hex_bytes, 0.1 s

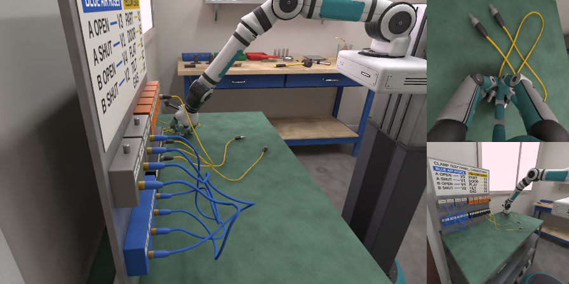R -147 495 1104, -41 83 38, 83 17 53, 5, tips 0 -9 143, 8 -3 143, 4 7 143, -4 14 145, -11 -9 145. Base. Camera 520, 0 45 90, 100 -1 0

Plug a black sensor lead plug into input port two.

8147F77E0800800800ECF8007D183182C7F584682482F8497DA8268497D57F0848800800800
